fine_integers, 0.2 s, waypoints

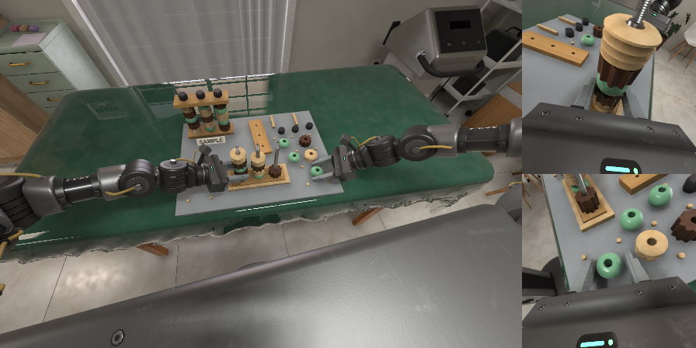R 431 -294 31, 27 72 -64, 94 -35 0, 53. L 471 -39 68, 16 -90 -41, -99 -17 0, 45. Camera 117 -17 595, 52 -13 -84, -24 -97 0
43122,-29365,3088,-20368,-14183,-9504,5317,47107,-3932,6837,16675,-14032,10730,4464

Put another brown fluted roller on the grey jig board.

43085,-29568,3871,-20366,-14172,-9498,5317,47148,-3950,6504,16735,-14093,10677,3467
